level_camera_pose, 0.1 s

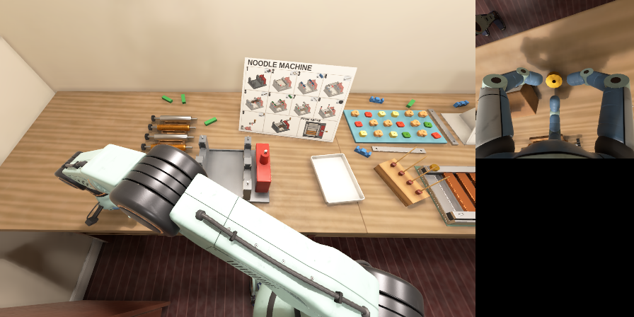R -388 679 237, 0 100 0, -70 0 72, 42, tips 0 -29 133, 25 15 132, -25 15 133. Base. Head 0 57. Camera 696, 0 84 54, 100 0 0
R403670309500600500430500572042t500500500i500500500m500500500 B500500500 E500500

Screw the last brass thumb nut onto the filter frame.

R403674309500600500430500572042
